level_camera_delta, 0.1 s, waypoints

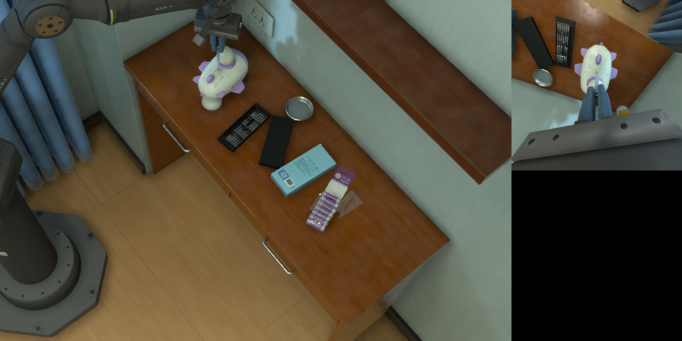R -34 1470 1092, 0 100 0, -97 0 22, 7. Camera 1701, 4 89 45, 100 -4 0

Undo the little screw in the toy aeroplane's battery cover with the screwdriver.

R500501500500499500493
